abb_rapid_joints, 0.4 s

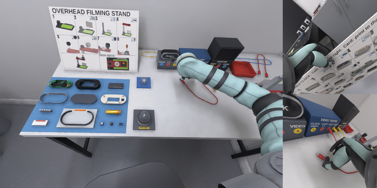R joints 43 60 -38 104 76 -129 168, 524 -379 831, 20 3 -98, 18 -98 0, 12, tips 14 23 91, 14 57 91, 5 36 62. L joints -67 16 47 106 55 -47 56, -128 631 767, 0 -1 -100, -1 -100 1, 0, tips 13 -38 104, 19 -47 105, 2 -48 105. Torso joints 208. Base. Head -14 46. Camera 153 -19 1319, 55 -17 -82, -24 -97 4
T_ROB_R: MoveAbsJ [42.7,59.7,-37.6,103.9,75.5,-129.4,167.9], vmax, fine, tool0;
T_ROB_R: g_MoveTo 11.6;
T_ROB_R: Set_thumb [14.4,22.5,90.6];
T_ROB_R: Set_index [14.3,56.9,91.4];
T_ROB_R: Set_middle [5.2,36.5,62.2];
T_ROB_L: MoveAbsJ [-66.5,15.5,47.4,106.3,55.3,-46.8,55.6], vmax, fine, tool0;
T_ROB_L: g_MoveTo 0.0;
T_ROB_L: Set_thumb [12.6,-38.1,103.7];
T_ROB_L: Set_index [18.6,-47.4,104.6];
T_ROB_L: Set_middle [1.7,-48.1,105.1];
Set_torso [208.0];
Set_base [0.0,0.0,0.0];
Set_head [-14.3,45.7];

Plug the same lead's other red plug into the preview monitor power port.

T_ROB_R: MoveAbsJ [41.3,59.0,-36.1,105.2,74.2,-129.6,168.1], vmax, fine, tool0;
T_ROB_R: Set_thumb [14.3,22.7,90.6];
T_ROB_R: Set_index [14.2,56.7,91.3];
T_ROB_R: Set_middle [5.2,36.5,62.3];
T_ROB_L: MoveAbsJ [-66.7,15.5,47.5,106.4,55.4,-46.9,55.6], vmax, fine, tool0;
T_ROB_L: Set_thumb [17.3,-63.0,89.8];
T_ROB_L: Set_index [16.4,-30.3,96.0];
T_ROB_L: Set_middle [3.1,-39.5,100.8];
